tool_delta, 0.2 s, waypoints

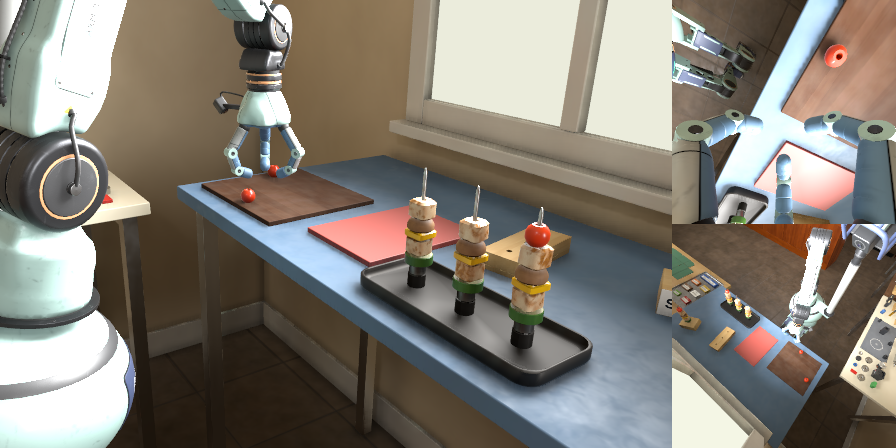R -117 310 1069, 0 100 -1, 82 0 58, 49, tips 0 -33 133, 28 16 133, -28 16 133. Base. Camera 405, 1 35 94, 100 -3 0

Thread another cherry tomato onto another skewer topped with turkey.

R553515508500501500501t500500499i501501500m499500500
